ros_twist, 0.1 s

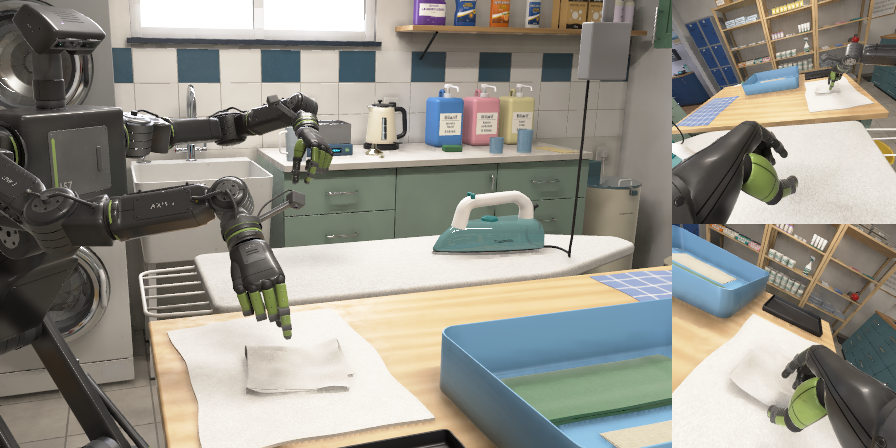R 736 -207 58, 24 9 -97, 66 -75 10, 28, tips 15 17 125, 15 76 125, 7 43 74, -10 40 66, -21 39 59. L 470 323 184, -5 -46 -89, -91 38 -14, 17, tips 15 -24 124, 15 -69 125, 6 -43 74, -10 -40 66, -21 -39 60. Camera 1248 -1046 462, -44 87 -24, 89 45 1

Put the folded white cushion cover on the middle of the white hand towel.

right_twist: {linear: {x: 0.003, y: -0.010, z: -0.019}, angular: {x: 0.00, y: 0.00, z: 0.00}}
right_gripper: {position: 0.028}
right_thumb: {thumb_x: 0.000, thumb_y: 0.000, thumb_z: 0.000}
right_index: {index_x: 0.000, index_y: 0.000, index_z: 0.000}
right_middle: {middle_x: 0.000, middle_y: 0.000, middle_z: 0.000}
right_ring: {ring_x: 0.000, ring_y: 0.000, ring_z: 0.000}
right_little: {little_x: 0.000, little_y: 0.000, little_z: 0.000}
left_twist: {linear: {x: 0.000, y: 0.000, z: 0.000}, angular: {x: 0.00, y: 0.00, z: 0.00}}
left_gripper: {position: 0.017}
left_thumb: {thumb_x: 0.000, thumb_y: 0.000, thumb_z: 0.000}
left_index: {index_x: 0.000, index_y: 0.000, index_z: 0.000}
left_middle: {middle_x: 0.000, middle_y: 0.000, middle_z: 0.000}
left_ring: {ring_x: 0.000, ring_y: 0.000, ring_z: 0.000}
left_little: {little_x: 0.000, little_y: 0.000, little_z: 0.000}
